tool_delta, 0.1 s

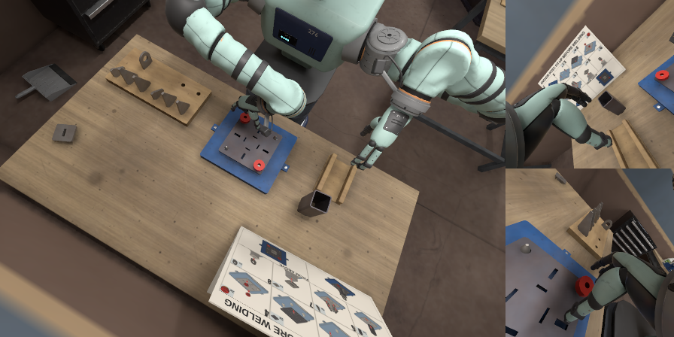R 52 625 362, 0 100 0, -80 0 59, 58, tips 13 -9 104, 13 86 104, 5 36 63. L 300 447 201, 0 100 0, 38 0 93, 68, tips 13 1 104, 17 -79 105, 3 -80 105. Base. Camera 690, 11 95 30, 99 -12 0

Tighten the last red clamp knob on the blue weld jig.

R498498500500500500477t500515501i500485501m500500500 L499500500500500500499t500500500i500500500m500499500 B500500500
